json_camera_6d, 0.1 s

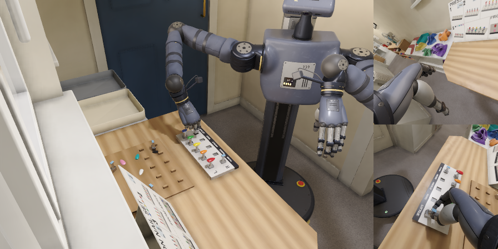R 39 6 1344, 14 53 83, 46 71 -53, 0, tips 15 38 124, 16 58 125, 7 45 63, -10 42 56, -22 42 51. L 402 47 929, 2 80 59, 18 -59 79, 96, tips 15 12 123, 21 -106 124, 4 -106 125, -13 -107 122, -28 -104 102. Base. Camera 873, -2 -80 -59
{"right": {"position": [0.039, 0.006, 1.344], "rotation": [0.876, -0.460, 0.145, 0.461, 0.709, -0.533], "gripper": 0.000, "thumb": [0.015, 0.038, 0.124], "index": [0.016, 0.058, 0.125], "middle": [0.007, 0.045, 0.063], "ring": [-0.010, 0.042, 0.056], "little": [-0.022, 0.042, 0.051]}, "left": {"position": [0.402, 0.047, 0.929], "rotation": [-0.983, -0.093, 0.158, 0.183, -0.586, 0.789], "gripper": 0.096, "thumb": [0.015, 0.012, 0.123], "index": [0.021, -0.106, 0.124], "middle": [0.004, -0.106, 0.125], "ring": [-0.013, -0.107, 0.122], "little": [-0.028, -0.104, 0.102]}, "base": [0.000, 0.000, 0.000]}

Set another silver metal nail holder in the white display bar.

{"right": {"position": [0.036, 0.011, 1.346], "rotation": [0.874, -0.466, 0.139, 0.463, 0.708, -0.533], "gripper": 0.000, "thumb": [0.016, 0.048, 0.121], "index": [0.018, 0.048, 0.122], "middle": [0.007, 0.045, 0.063], "ring": [-0.010, 0.042, 0.056], "little": [-0.021, 0.042, 0.052]}, "left": {"position": [0.402, 0.047, 0.929], "rotation": [-0.983, -0.093, 0.158, 0.183, -0.586, 0.789], "gripper": 0.096, "thumb": [0.015, 0.012, 0.123], "index": [0.021, -0.106, 0.124], "middle": [0.004, -0.106, 0.125], "ring": [-0.013, -0.107, 0.122], "little": [-0.028, -0.104, 0.102]}, "base": [0.000, 0.000, 0.000]}
